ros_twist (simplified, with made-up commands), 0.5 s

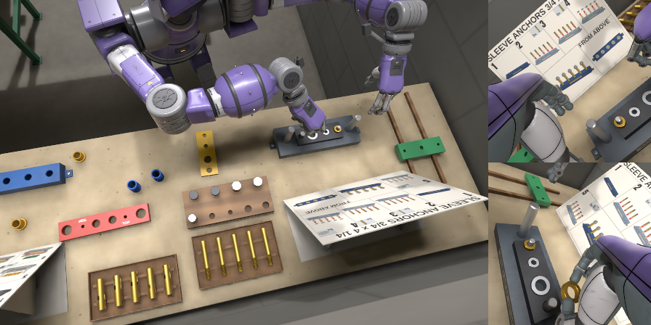R 493 236 118, 0 0 -100, 85 53 0, 13, tips 17 27 106, 18 65 107, 6 45 64, -10 43 57. L 505 430 184, 0 0 -100, -94 34 0, 75, tips 14 -2 125, 23 -92 126, 7 -92 126, -10 -40 66. Base. Camera 748 -120 920, -27 16 -95, 41 91 4

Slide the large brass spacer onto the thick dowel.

right_twist: {linear: {x: 0.002, y: 0.003, z: -0.075}, angular: {x: 0.00, y: 0.00, z: 0.00}}
right_gripper: {position: 0.009}
right_thumb: {thumb_x: 0.000, thumb_y: 0.000, thumb_z: 0.000}
right_index: {index_x: 0.000, index_y: 0.000, index_z: 0.000}
right_middle: {middle_x: 0.000, middle_y: 0.000, middle_z: 0.000}
right_ring: {ring_x: 0.000, ring_y: 0.000, ring_z: 0.000}
left_twist: {linear: {x: 0.000, y: 0.000, z: 0.000}, angular: {x: 0.00, y: 0.00, z: 0.00}}
left_gripper: {position: 0.076}
left_thumb: {thumb_x: 0.000, thumb_y: 0.000, thumb_z: 0.000}
left_index: {index_x: 0.000, index_y: 0.000, index_z: 0.000}
left_middle: {middle_x: 0.000, middle_y: 0.000, middle_z: 0.000}
left_ring: {ring_x: 0.000, ring_y: 0.000, ring_z: 0.000}
cmd_vel: {linear: {x: 0.000, y: 0.000}, angular: {z: 0.000}}
